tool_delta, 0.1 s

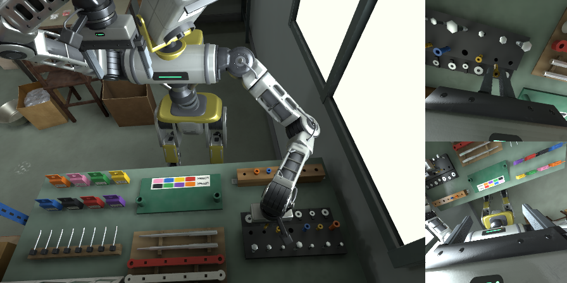R -228 337 456, 0 100 0, -100 0 7, 110. L 124 775 235, 0 100 0, -100 0 -4, 15. Base. Camera 881, -5 81 59, 100 6 0

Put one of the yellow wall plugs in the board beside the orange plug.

R500500500 L471501481500500500485 B500500500
